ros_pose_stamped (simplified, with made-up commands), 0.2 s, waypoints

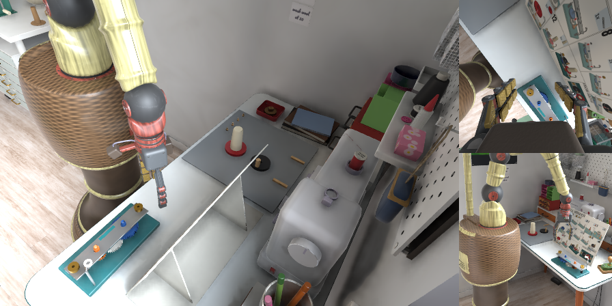R 458 -201 899, 0 -1 -100, 83 -56 1, 90. Base. Camera 821 -559 1542, -29 64 -71, 87 49 8
pose: {position: {x: 0.4583, y: -0.2007, z: 0.8992}, orientation: {x: 0.883, y: 0.470, z: -0.003, w: 0.006}}
gripper: {position: 0.0904}
base: {forward: 0.0000, left: 0.0000, turn_left: 0.000}

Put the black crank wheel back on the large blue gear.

pose: {position: {x: 0.4710, y: -0.1467, z: 0.8963}, orientation: {x: 0.866, y: 0.500, z: 0.001, w: 0.003}}
